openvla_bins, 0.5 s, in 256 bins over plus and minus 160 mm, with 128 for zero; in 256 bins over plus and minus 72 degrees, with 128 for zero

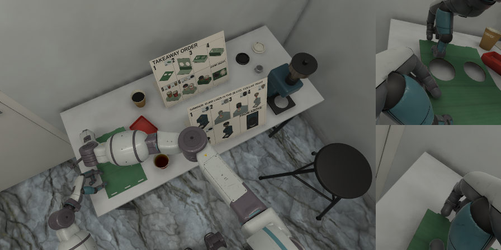R -492 102 1252, -4 30 95, -46 -85 25, 27, tips 24 26 134, 24 92 135, 8 54 93. L -436 272 1208, 65 -10 75, 46 84 -29, 20, tips 27 -30 153, 25 -87 154, 8 -54 92. Base. Camera 2030, 1 -35 -94

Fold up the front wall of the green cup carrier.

129 126 122 132 127 130 26 128 128 128 129 127 127 128 128 128 128 128 128 128 128 128 57 128 128 128 128 128 128 128 128 128 128 128 128
